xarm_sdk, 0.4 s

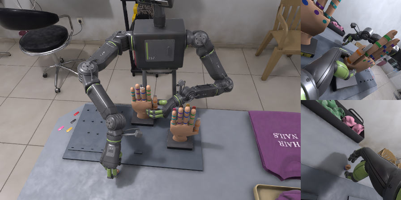R 699 -195 39, 8 -2 -100, 98 -21 8, 39, tips 15 20 124, 23 73 125, 6 74 125, -10 40 62, -22 39 56. L 410 -58 103, -9 -99 -15, -100 9 -1, 22, tips 15 -29 124, 25 -66 125, 5 -66 125, -11 -43 56, -22 -41 51. Base. Camera 1028 -11 871, -66 -4 -75, -2 100 -4
right.set_servo_cartesian([699.0, -195.3, 39.2, 175.3, 0.2, 78.1])
right.set_gripper_position(347)
right.move_thumb(15.1, 19.7, 124.0)
right.move_index(23.2, 73.4, 125.4)
right.move_middle(6.4, 74.4, 125.5)
right.move_ring(-9.9, 40.1, 61.8)
right.move_little(-21.9, 39.3, 55.8)
left.set_servo_cartesian([410.5, -58.3, 102.9, -176.0, -81.5, -99.1])
left.set_gripper_position(194)
left.move_thumb(14.9, -29.1, 123.8)
left.move_index(25.2, -66.0, 125.3)
left.move_middle(5.3, -66.1, 125.2)
left.move_ring(-10.6, -43.2, 56.0)
left.move_little(-22.3, -41.4, 50.7)
base.move(0.0, 0.0, 0.0)

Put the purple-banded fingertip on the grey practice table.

right.set_servo_cartesian([662.5, -184.4, 118.4, 175.4, 0.7, 79.1])
right.move_thumb(15.3, 19.8, 124.0)
right.move_index(23.2, 73.5, 125.3)
right.move_middle(6.6, 74.3, 125.6)
right.move_ring(-9.9, 40.0, 64.4)
right.move_little(-21.3, 39.1, 59.0)
left.set_servo_cartesian([409.7, -58.3, 99.6, -176.5, -81.3, -98.7])
left.set_gripper_position(61)
left.move_thumb(14.5, -57.1, 112.8)
left.move_index(22.2, -48.2, 118.8)
left.move_middle(4.9, -51.2, 119.2)
left.move_ring(-10.8, -43.4, 55.9)
left.move_little(-22.0, -41.4, 50.6)
base.move(0.0, 0.2, 0.0)
